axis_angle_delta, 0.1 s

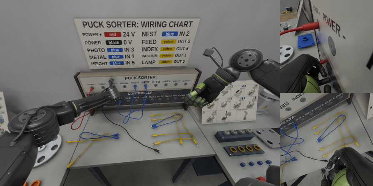R 351 -299 329, -4 87 -49, 37 -44 -82, 14, tips 17 27 106, 17 67 108, 7 43 74, -10 40 66, -21 40 59. L 682 62 134, 52 -12 -85, -23 -97 0, 9, tips 16 -30 107, 18 -63 108, 6 -45 63, -10 -43 56, -22 -42 51. Base. Head -17 36. Camera 107 -29 604, 77 -24 -59, -29 -96 0

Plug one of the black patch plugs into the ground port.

right position: 0.0 0.0 0.0; rotation: -0.98 0.20 -0.05 0.1; gripper: 1.4; thumb: 0.0 -0.1 0.0; index: 0.0 0.0 0.0; middle: 0.0 0.0 -0.1; ring: 0.0 0.0 0.0; little: 0.0 0.0 0.0
left position: 0.0 0.1 0.0; rotation: 0.33 -0.15 0.93 0.1; gripper: 1.5; thumb: 0.1 0.3 -0.1; index: -0.1 -0.5 -0.1; middle: 0.0 0.1 0.8; ring: 0.0 0.2 0.7; little: 0.1 0.2 0.6
base: 0.0 0.0 0.0
